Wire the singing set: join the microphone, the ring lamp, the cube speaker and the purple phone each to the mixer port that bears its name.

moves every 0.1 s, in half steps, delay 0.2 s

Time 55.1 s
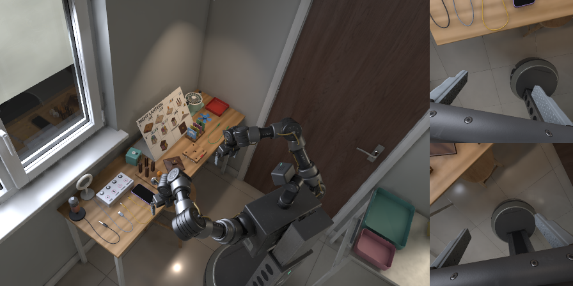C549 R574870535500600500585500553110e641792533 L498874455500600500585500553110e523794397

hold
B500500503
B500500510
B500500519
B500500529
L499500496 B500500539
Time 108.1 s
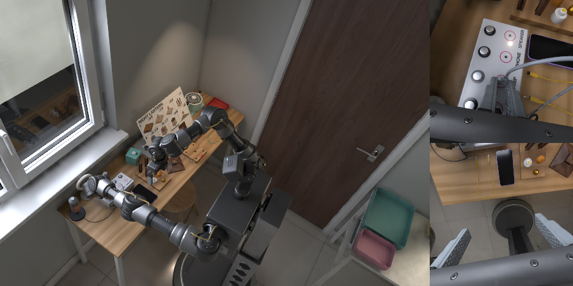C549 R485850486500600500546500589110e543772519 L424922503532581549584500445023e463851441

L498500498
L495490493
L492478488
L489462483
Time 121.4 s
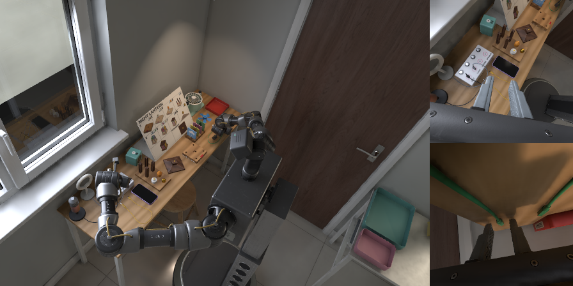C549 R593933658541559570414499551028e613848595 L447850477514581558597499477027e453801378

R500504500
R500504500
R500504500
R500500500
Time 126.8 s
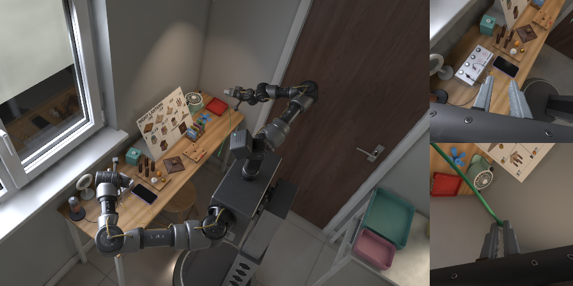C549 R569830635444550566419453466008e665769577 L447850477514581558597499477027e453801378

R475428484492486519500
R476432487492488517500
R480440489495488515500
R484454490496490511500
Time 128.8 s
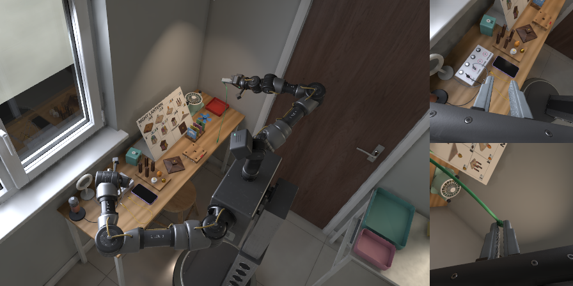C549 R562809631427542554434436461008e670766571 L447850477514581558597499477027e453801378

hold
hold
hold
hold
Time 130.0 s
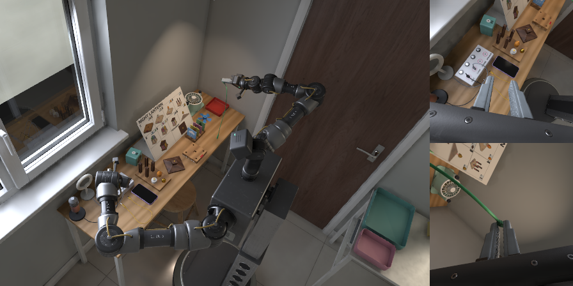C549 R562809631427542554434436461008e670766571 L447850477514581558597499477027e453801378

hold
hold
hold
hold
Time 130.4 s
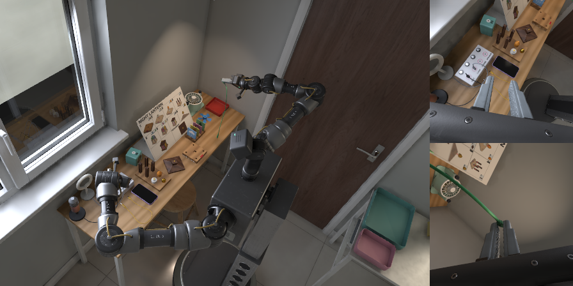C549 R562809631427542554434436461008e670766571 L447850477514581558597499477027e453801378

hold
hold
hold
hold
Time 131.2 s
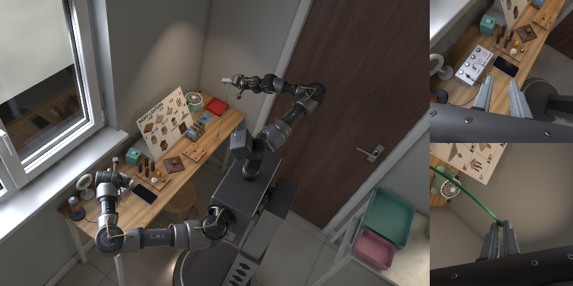C549 R562809631427542554434436461008e670766571 L447850477514581558597499477027e453801378

hold
hold
hold
hold
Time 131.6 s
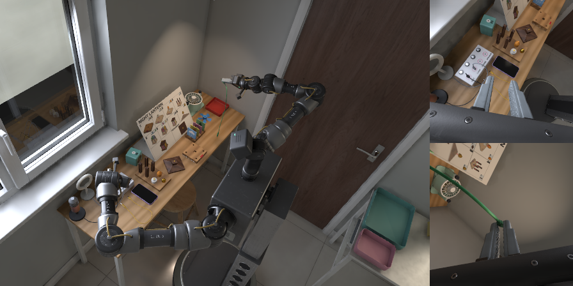C549 R562809631427542554434436461008e670766571 L447850477514581558597499477027e453801378

hold
hold
hold
hold
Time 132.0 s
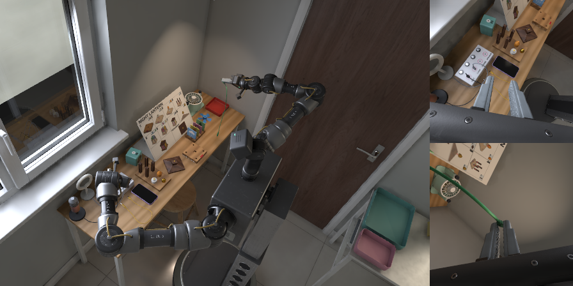C549 R562809631427542554434436461008e670766571 L447850477514581558597499477027e453801378

hold
hold
hold
hold
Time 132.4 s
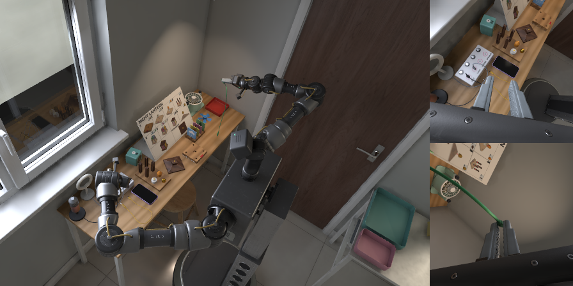C549 R562809631427542554434436461008e670766571 L447850477514581558597499477027e453801378

hold
hold
hold
hold
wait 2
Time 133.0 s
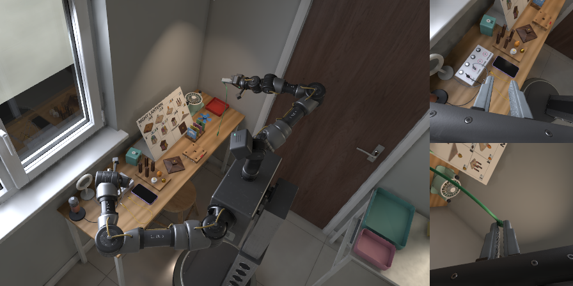C549 R562809631427542554434436461008e670766571 L447850477514581558597499477027e453801378

hold
R498502500
R494506501500498502500
R485512501498498502500e498524518
R479518502497498503500e494538529
R469524500495498503500e490548537
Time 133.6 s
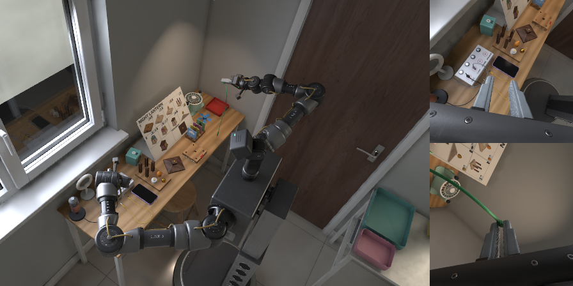C549 R560810631426542553435435461008e669768572 L447850477514581558597499477027e453801378

R460528497495498503500e482558543
R450528493495496503500e475568550
R439526491495494505500e466574554
R428526484493492505500e454580560
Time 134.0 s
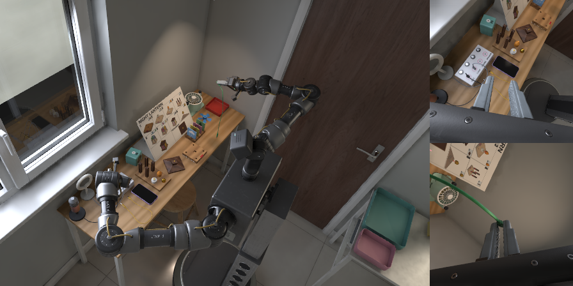C549 R553815630424542550437433461008e666779580 L447850477514581557597499477027e453801378

R417524478493492505500e439586563
R405518467492488507500e425584562
R392512458490486506500
R381504446490482506500
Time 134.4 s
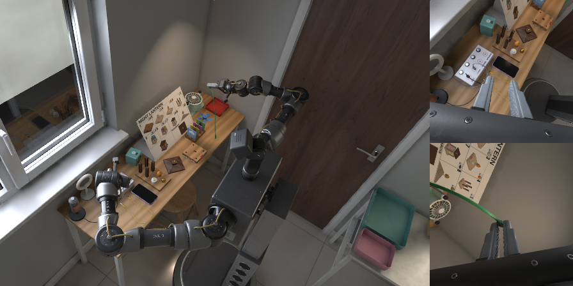C549 R537820626420541543442429461008e655795592 L447850477514581557597499477027e453801378

R368492430490480506500
R359482414489476506500
R356468399489474506500e351512535
R357456385489472504500
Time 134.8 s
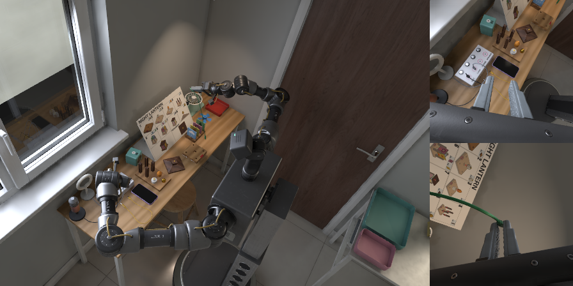C549 R512819613413541529450423459008e631809603 L447850477514581557597499477027e453801378

R366442373489472504500
R376440363487472503500
R390436364489474504500e391408491 Le500500498
R406436367489476504500e412390483
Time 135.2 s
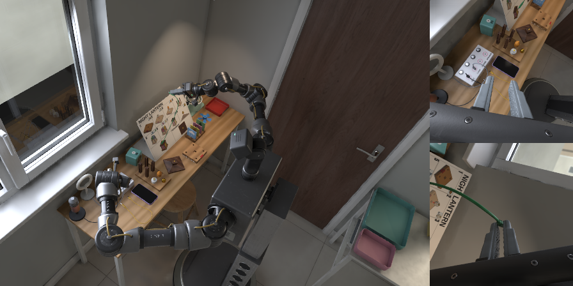C549 R485809589409540508460419457008e600806606 L447850477514581557597499477027e453801378

R422434369489478504500e417398476
R436438370489478502500
R449450387492482500500e423450469
R460458403492486500500
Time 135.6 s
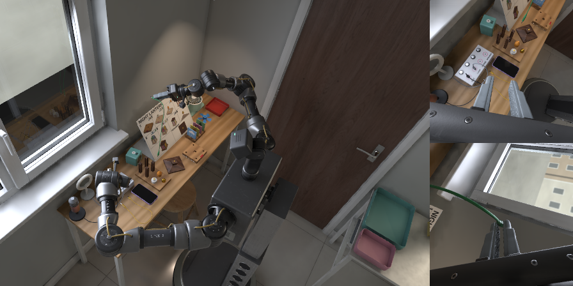C549 R468797563408538492469415457008e581789601 L447850477514581558597499477027e453801378

R470464422494490501500e451460473
R481470437494492501500
R489480457
R495490476
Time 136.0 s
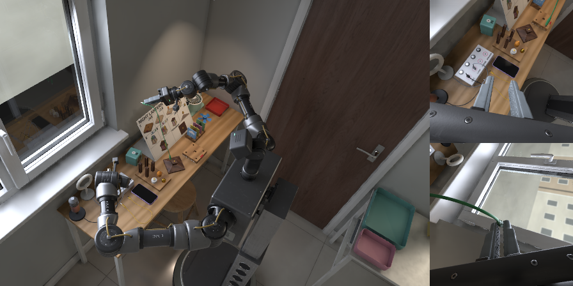C549 R461790547409538483472413459008e571781596 L446850477514581558597499477027e453801378

hold
hold
hold
R502500500500498500500
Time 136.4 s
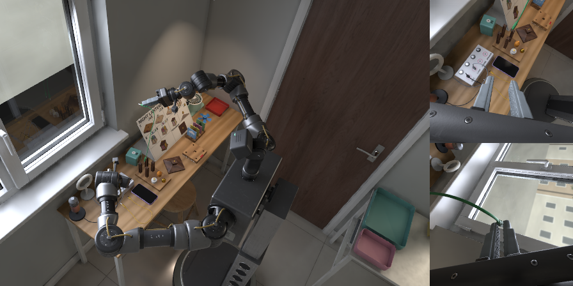C549 R460788544409538482472413459008e569780595 L446850477514581558597499477027e453801378

hold
hold
hold
hold
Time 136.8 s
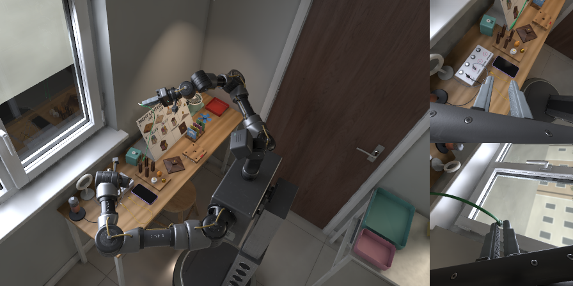C549 R461788544409538481473413459008e569780595 L447850477514581558597499477027e453801378

hold
hold
hold
hold
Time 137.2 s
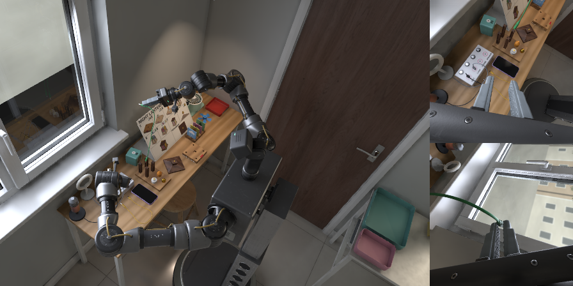C549 R461788544409538481473413459008e569780595 L447850477514581558597499477027e453801378

hold
hold
hold
hold
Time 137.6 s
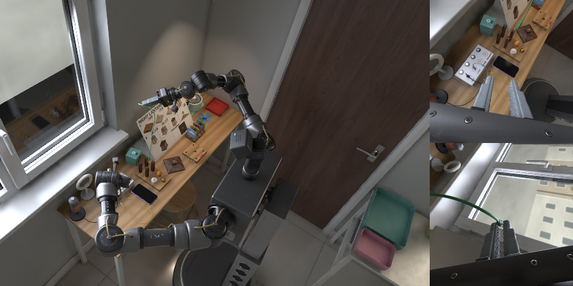C549 R461788544409538481473413459008e569780595 L447850477514581558597499477027e453801378

hold
hold
hold
hold
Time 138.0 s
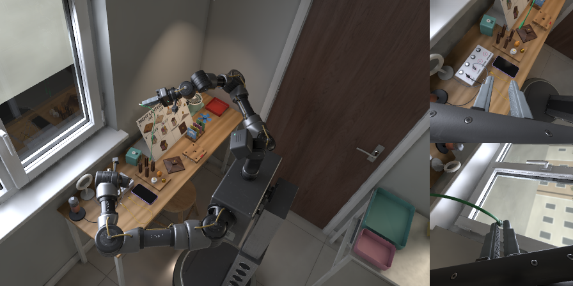C549 R461788544409538481473413459008e569780595 L447850477514581558597499477027e453801378

hold
hold
hold
hold
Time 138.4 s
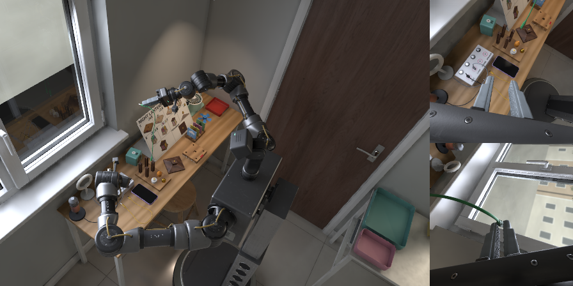C549 R461788544409538481473413459008e569780595 L447850477514581558597499477027e453801378

hold
hold
hold
hold
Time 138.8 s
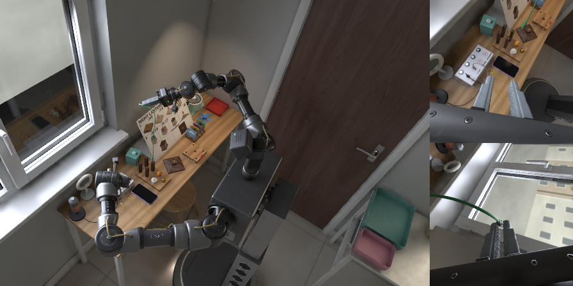C549 R461788544409538481473413459008e569780595 L447850477514581558597499477027e453801378

hold
hold
hold
hold
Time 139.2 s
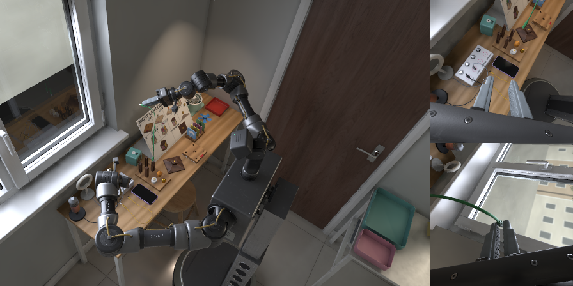C549 R461788544409538481473413459008e569780595 L447850477514581558597499477027e453801378

hold
hold
hold
hold
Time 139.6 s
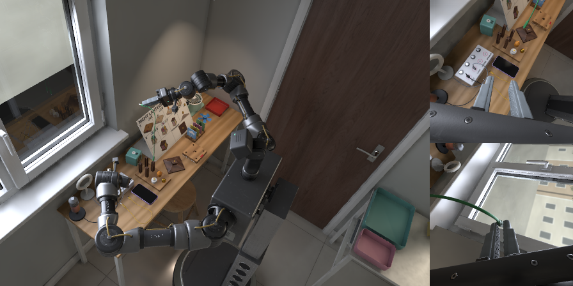C549 R461788544409538481473413459008e569780595 L447850477514581558597499477027e453801378

hold
hold
hold
hold
hold
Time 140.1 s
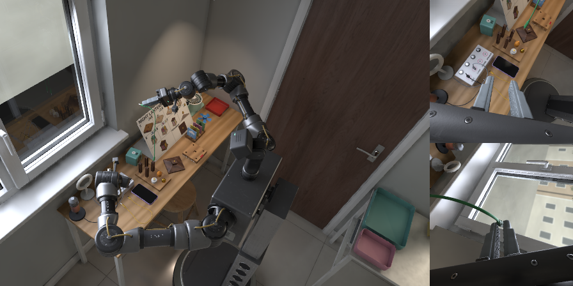C549 R461788544409538481473413459008e569780595 L447850477514581558597499477027e453801378

hold
L516508510500496500518
L534516522500494500500
L554524534500490500500
L563528542500486500500
L568532547500484500500
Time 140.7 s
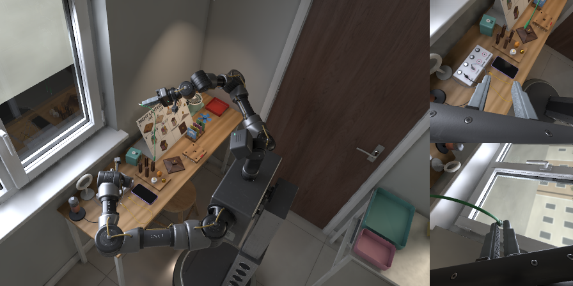C549 R461788543409538481473413459008e569780595 L451852479513581558598499480045e453803380

L561532548500486500500
L555532549500486500500
L551534550500484500500
L546534551500484500500
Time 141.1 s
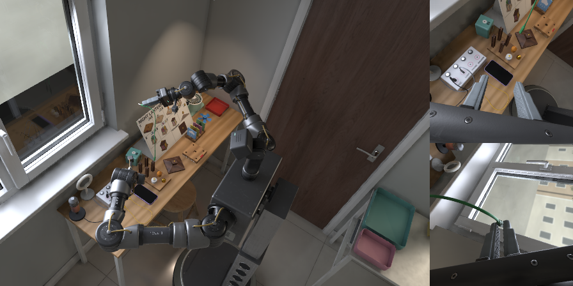C549 R461788544409538481473413459008e569780595 L463858489507581559599499490045e452808389

L542532550500486500500
L540534550500486500500
L538534549500486500500
L535534548500486502500e508514567
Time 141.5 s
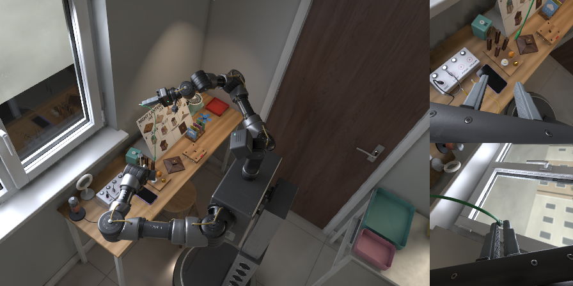C549 R461788544409538481473413459008e569780595 L472865499501581559600499500045e452812402

L531532548500486502500
L529532547500484500500
L527532547500486500500
L510532549500488500500
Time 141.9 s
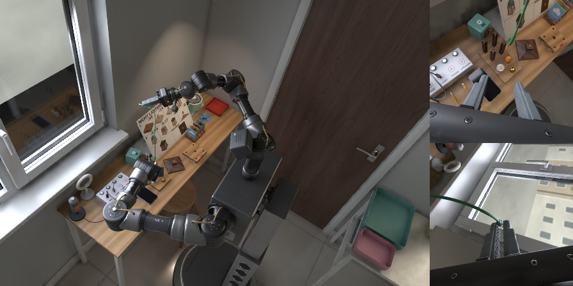C549 R461788544409538481473413459008e569780595 L478872509494581558600500510045e454816416

L495528552500490500500
L486524544500490500500
L487516534
L492508517502496502500
